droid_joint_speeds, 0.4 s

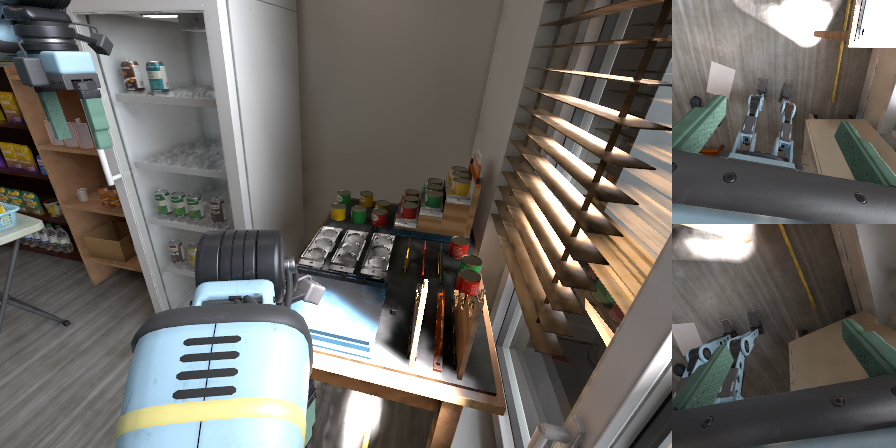R joints 27 71 -10 122 78 -105 35, 338 -417 168, -1 1 -100, -1 -100 -1, 110. L joints 116 7 -69 78 101 -115 76, 432 6 426, 0 0 -100, 0 -100 0, 110. Torso joints 501. Base. Camera 161 -609 551, 78 42 -46, 48 -88 2

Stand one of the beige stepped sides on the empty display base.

[0.06, -0.08, -0.08, 0.00, -0.07, -0.04, 0.00, 0.00, -0.02, 0.00, -0.01, -0.01, -0.01, 0.01, -0.01, 0.00, 0.004, 0.000, 0.000, 0.000]
